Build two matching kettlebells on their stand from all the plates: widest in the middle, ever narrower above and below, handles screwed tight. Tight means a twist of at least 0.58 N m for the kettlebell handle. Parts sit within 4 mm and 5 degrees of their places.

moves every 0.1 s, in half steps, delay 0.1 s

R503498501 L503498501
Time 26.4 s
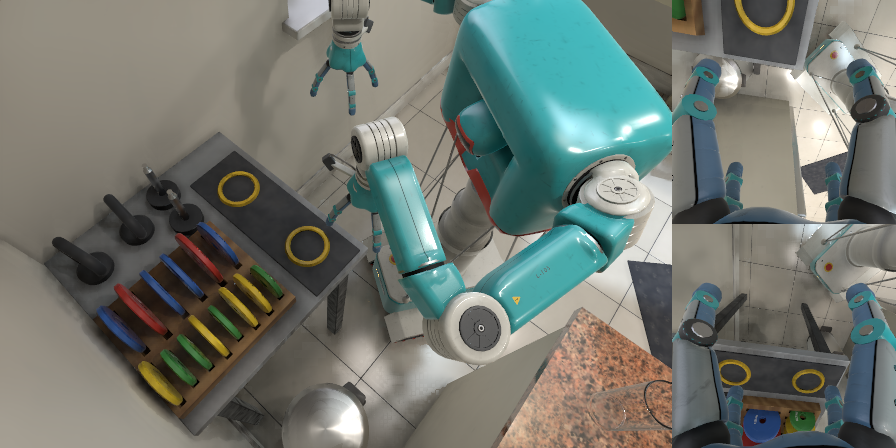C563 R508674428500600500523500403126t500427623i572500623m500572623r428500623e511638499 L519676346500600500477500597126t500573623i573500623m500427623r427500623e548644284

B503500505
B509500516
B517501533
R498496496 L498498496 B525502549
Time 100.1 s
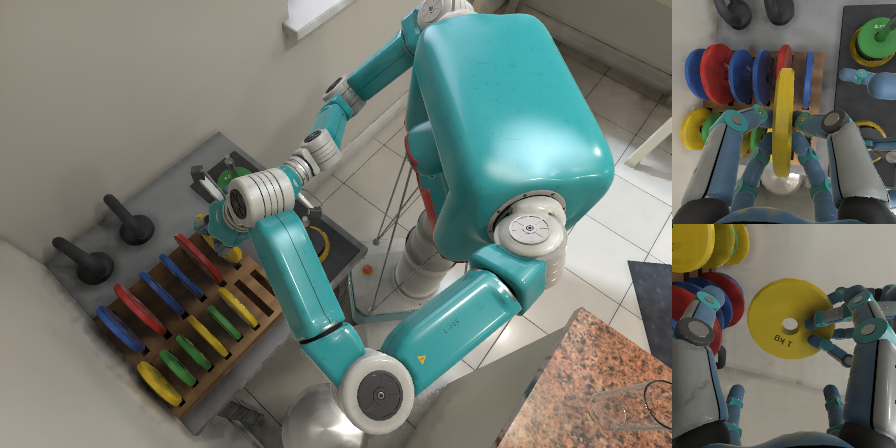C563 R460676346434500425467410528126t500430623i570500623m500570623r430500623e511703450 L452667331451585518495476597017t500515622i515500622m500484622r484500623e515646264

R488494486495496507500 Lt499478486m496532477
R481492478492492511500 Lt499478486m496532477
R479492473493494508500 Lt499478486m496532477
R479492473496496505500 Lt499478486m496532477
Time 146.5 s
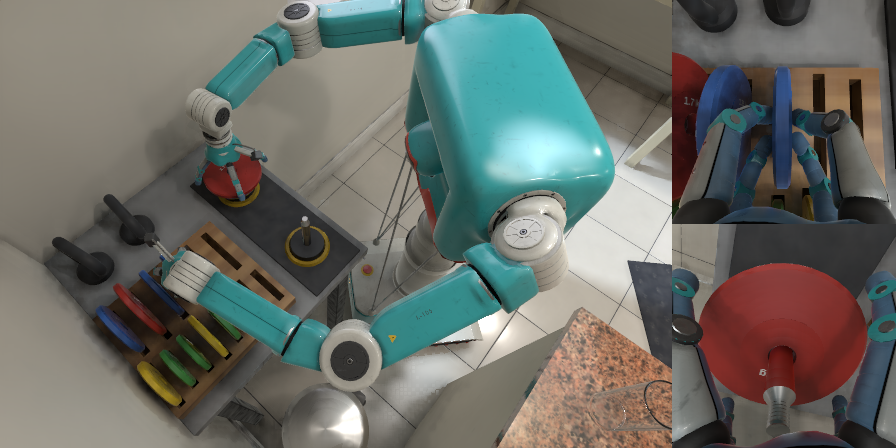C563 R439712397501600501409501459126t500414615i585500616m500584616r414500615e484655453 L421709329457582537503460592022t500515623i518500624m500480623r484500623e510668279

Rt500501500 Li465500474m500532478r531500476
hold
Lt500477484
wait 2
R502486499 L503488501
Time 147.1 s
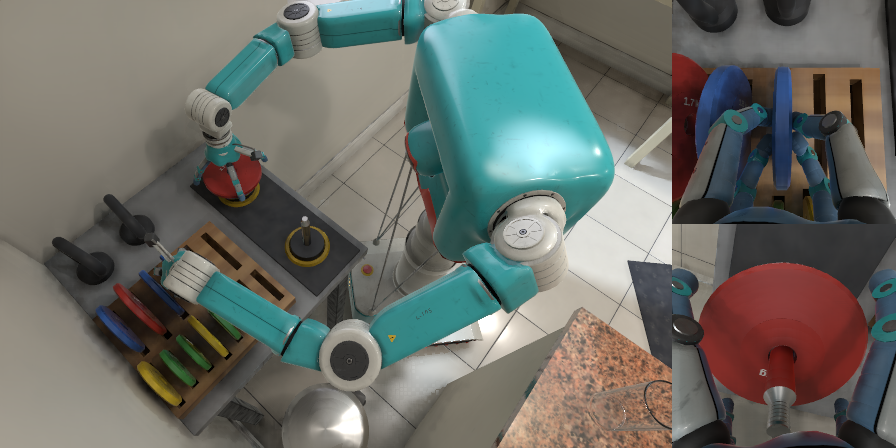C563 R439712397501600501409501459126t500414615i585500615m500586615r414500615e484655453 L421709329457582537503460592018t500513622i517500623m500482622r486500622e510668279

R502474499 L503480501
R503456501 L502470499
R503436501 L502460499
R504416500 L501454502
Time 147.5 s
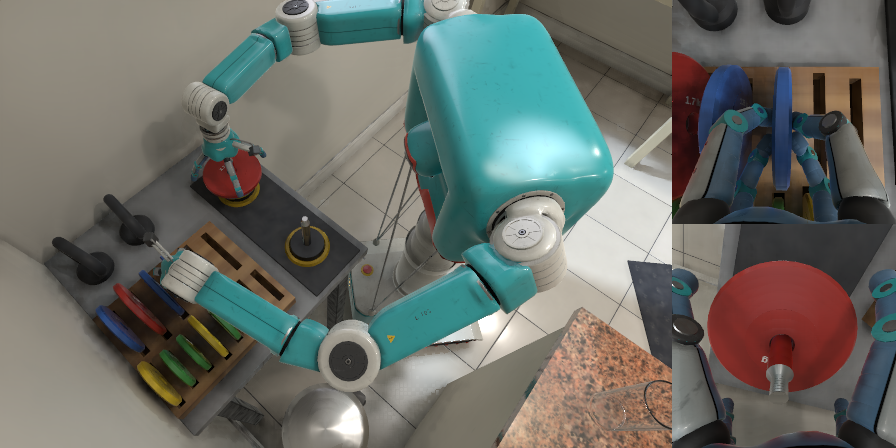C563 R439706397501600501409501459126t500414615i585500615m500586615r414500615e484653454 L421707329458583537503460592018t500513622i517500623m500482622r486500622e510667279

R505408497498500501500t500502502i497500502m500495503r505500503 L504450500
R508424489492500506500t500503503i496500503m500494504r505500504e499462512 L504452500
R514448479484500513500t500504503r505500504 L504452498
R517470473480500518500t500505503i496500503m500495503r505500503 L504448500
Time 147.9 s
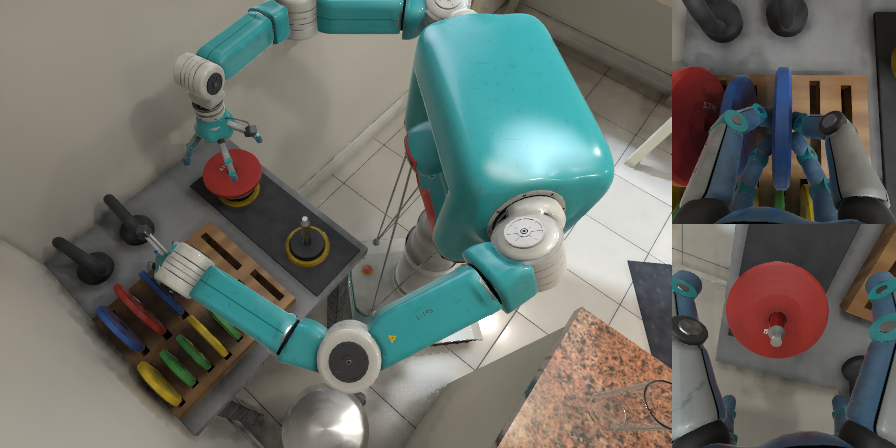C563 R440690395498600497409496459126t500416617i583500617m500582618r418500618e483644455 L421700329457582537503460592017t500513622i517500623m500482622r486500622e509664278

R518482470477500521500t500505503i496500503 L503436501
R519486467476500522500t500503501i496500502m500495502r507500503 L503428501
R521488466473500521500t500509504i486500506m500485506r517500507 L504426498
R521488464473502521500t500501500i496500502m500497501r503500501 L505426497
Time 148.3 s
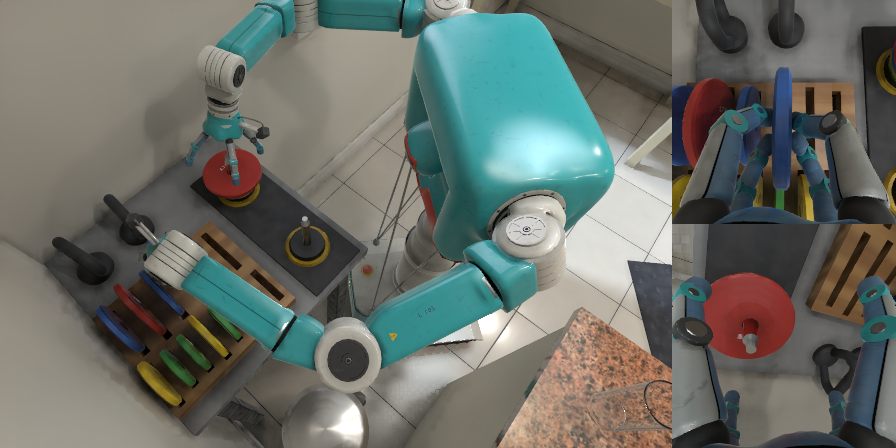C563 R443686388483596480411476462126t500422620i578500620m500577620r424500621e484645462 L421689329457582537503460592017t500513622i517500623m500482622r486500622e508658278

R520488465476502522500t500509504i487500505m500488504r511500503 L504428500t500477485m501532478
R520488465476500522500t500496499i506500498m500507497r491500496 L507430501m501532478
R520488465474500523500 L511428499m501532478
R520488465474500523500m500509497 L527434499m501532478
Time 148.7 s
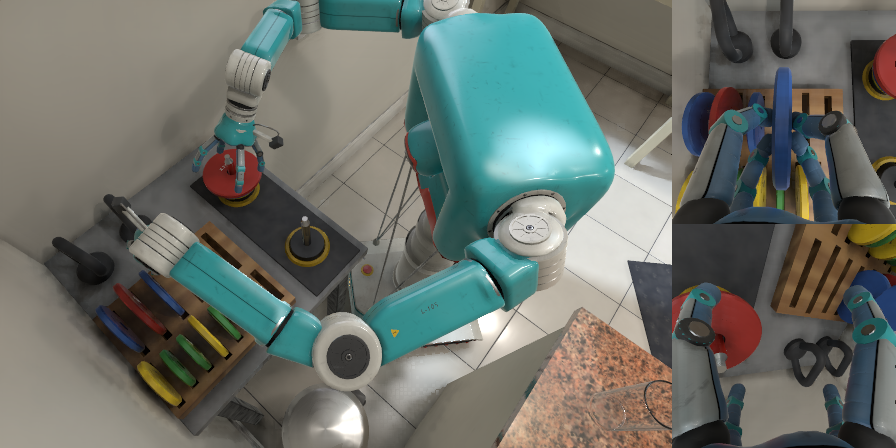C563 R446684379467587462416455469126t500425622i573500623m500571622r429500623e485650467 L422676329457582537503460592017t500513622i517500623m500482622r486500622e507651278

R521490464476500522500t500498499i503500498 L545444503m501532478
R521488464476500522500 L562460505m501532478e519506467
R521488466475500520500 L573474504m502532478
R521490466473500521500e507534501 L577482504m502532478
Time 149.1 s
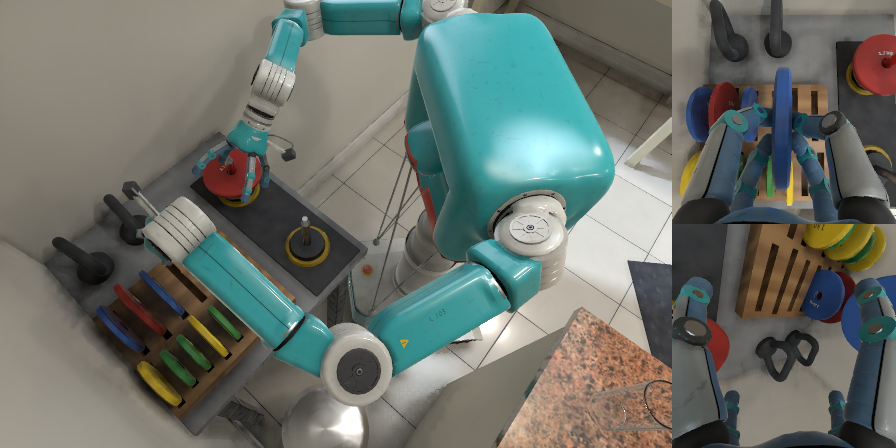C563 R449682371454571447425437480126t500422620i578500620m500578620r422500620e487656469 L431667330457582537503460592017t500513622i516500623m500482622r486500622e509649273

R521490464474500523500 L575482505m502532478
R520490465476500522500 L571484505m502532478
R518490466476502522500 L564484504m502532477
R517490464474502523500 L549486503m502532477
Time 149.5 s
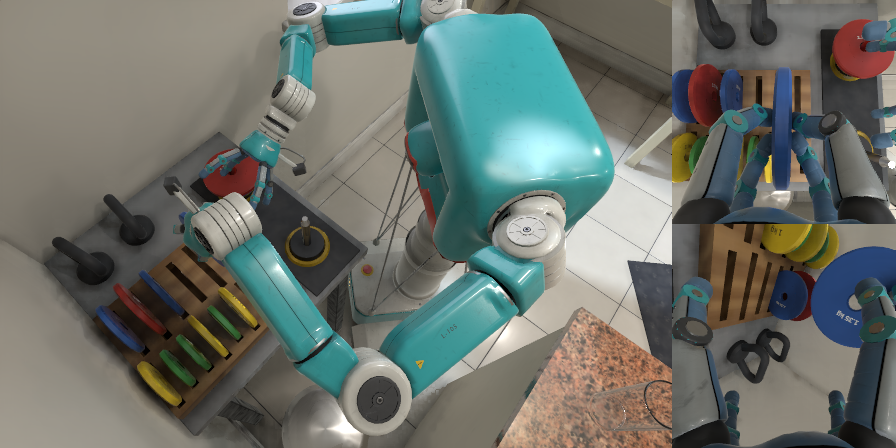C563 R453681363444552435436423494126t500422620i578500620m500578620r422500620e488665468 L446666331457582537503460592017t500513622i516500623m500482622r486500622e515651265

R519490463474500523500 L530488502m502532477
R520490465476500522500 L516490500m502532478
R518490466476502522500 Lm502532477
R518490466474502523500 Lt501478485m502532477
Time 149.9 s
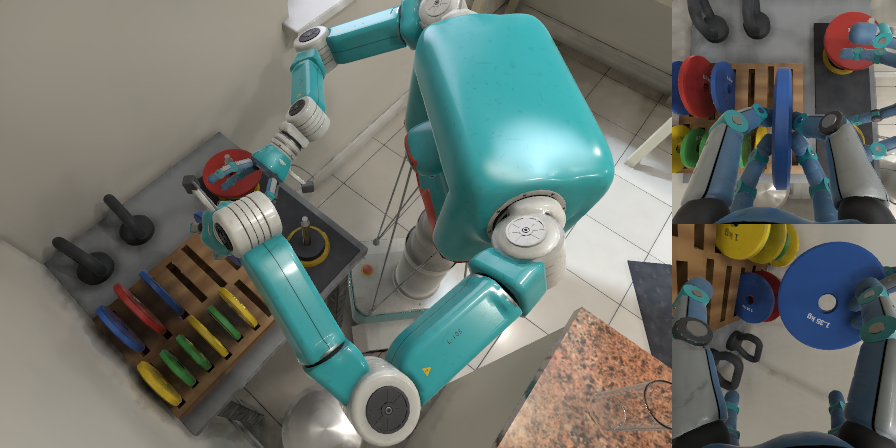C563 R456679355437529428449414509126t500422620i578500620m500578620r422500620e493678464 L452665331457582537503460592017t500513622i516500623m500482622r486500622e517651262

R519490467473500521500 Lt501478485m502532477
R517490473478500519500e531550474 Lt501478485m502532477
R515492476483500516500 Lt501478485m502532477
R511494483488500511500 Lt501478485m502532477
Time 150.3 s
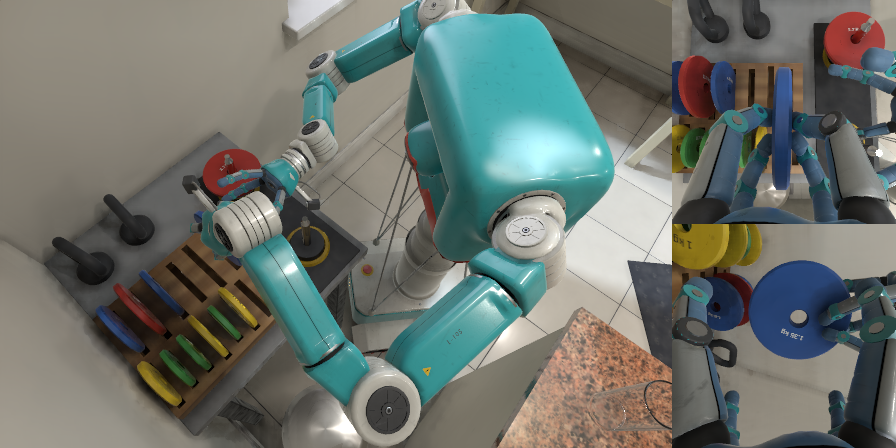C563 R459677348434507425462411525126t500422620i578500620m500578620r422500620e500691457 L452665331457582537503460592017t500513622i516500623m500482622r486500622e518651262

R506494490492502506500 Lt501478485i465501473m502532477
Lt501478485m502532477
R503496501499500503500 Lt501478485m502532477
Lt501478485i465501473m502532477
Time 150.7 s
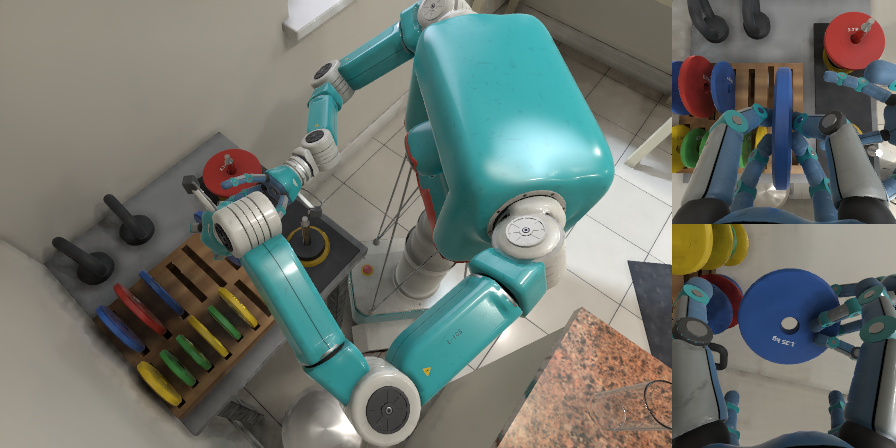C563 R460676346434500425466411530126t500422620i578500620m500578620r422500620e503695454 L452665331457582537503460592017t500513622i516500623m500482622r486500622e517651262

Lt501478485i465501473m502532477
R504496498 Lt501478485i465501473m503532477
R499494494 Lt501478485i465501473m503532477
R492492486 Lt501478485i465501473m503532477
R485490476498502501500 Lt501478485i465501473m503532477
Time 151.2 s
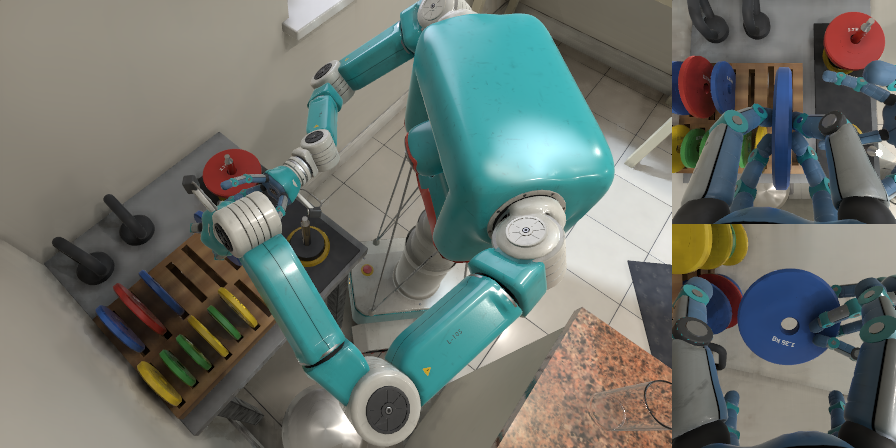C563 R460676345434500425466411530126t500422620i578500620m500578620r422500620e503695454 L452665331457582537503460592017t500513622i516500623m500482622r486500622e517651262

R481490469 Lt501478485i465501473m503532477
R480492472499502503500 Lt501478485i465501473m503532477
R481494476 Lt501478485i465501473m503532477
R481494478 Lt501478486i465501473m503532477r531501476
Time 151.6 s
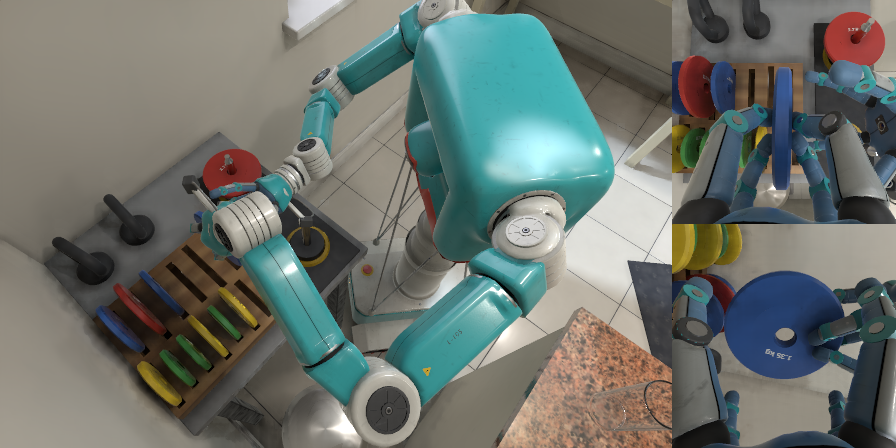C563 R455675339433499426468411531126t500422620i578500620m500578620r422500620e502694447 L451665331457582537503460592017t500513622i516500623m500482622r486500622e517651262

R481494478e489484479 Lt501478486i465501473m503532477r531501476
R485496481 Lt501478486i465501473m503532477r531501476
R490496485 Lt501478486i465501473m503532477r531501476
Lt501478486i465501473m503532477r531501476
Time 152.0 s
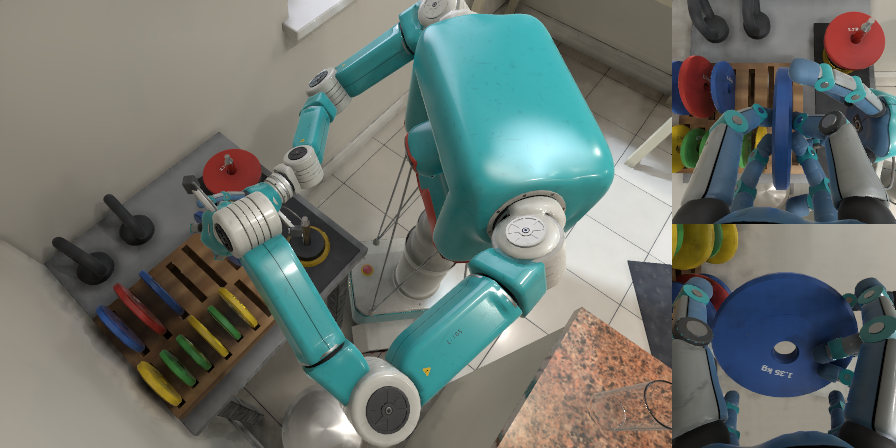C563 R450675334433499426468410531126t500422620i578500620m500578620r422500620e501691442 L451665331457582537503460592017t500513623i516500623m500482622r486500622e517651262

Lt501478486i465501473m503532477r531501476
Lt501478486i465501473m503532478r531501476
R503496501 Lt501478486i465501473m503532478r531501476
Lt501478486i465501473m503532478r531501476
Lt501478486i465501473m503532478r531501476
Rt500506503i497500502m500495503r504500502 Lt501478486i465501473m503532478r531501476
Rt500507503i496500503m500494503r504500503 Lt501478486i465501473m503532477r531501476
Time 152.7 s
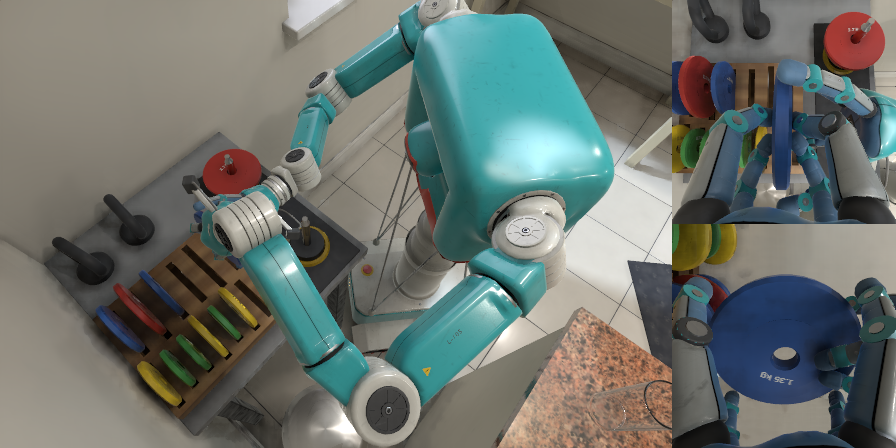C563 R450675333433499426468410531126t500422620i578500620m500578620r422500620e500691441 L451665331457582537503460592017t500513623i516500623m500482622r486500622e517651262

Rm500494502r504500502 Lt501478486i465501473m503532477r531501476
Ri494500502m500494501r505500502 Lt501478486i465501473m503532477r531501476
Ri493500501m500494500r506500501 Lt501478486i465501473m503532477r531501476
Rt500501500m500495500 Lt501478486i465501473m503532477r531501476
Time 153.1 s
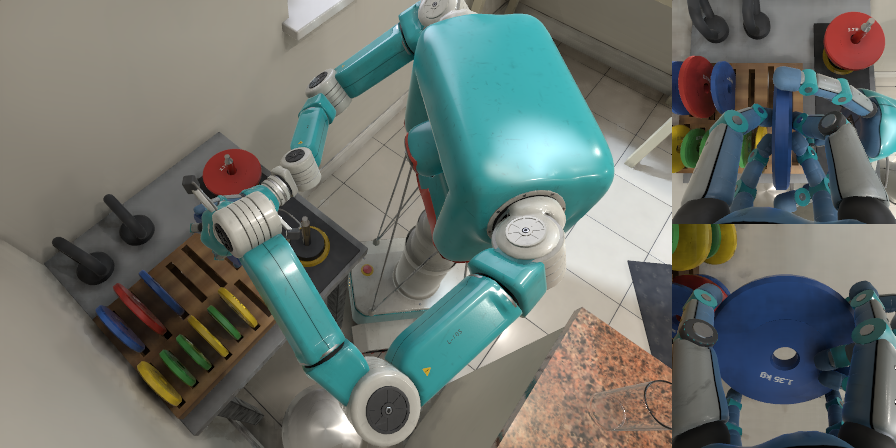C563 R450675333433499426468410531126t500429623i574500623m500571623r427500623e500691441 L451665331457582537503460592017t500513623i516500623m500482622r486500622e517651262

Rt500502500i499500500r505500500 Lt501478485i465501472m503532477r531501476
Rt500504500i501500500m500501500r505500500 Lt501478485i465501472m503532477r531501476
Rt500505500r505500500 Lt501478485i465501472m503532477r531501476
Rt500505502i489500503m500489503r508500503 Lt501478485i465501472m503532477r531501476
Rt500516504i471500504m500471503r526500504 Lt501478486i465501473m503532477r531501476
Rt500528504i456500502m500455500r543500501 Lt501478486i465501472m503532477r531501476
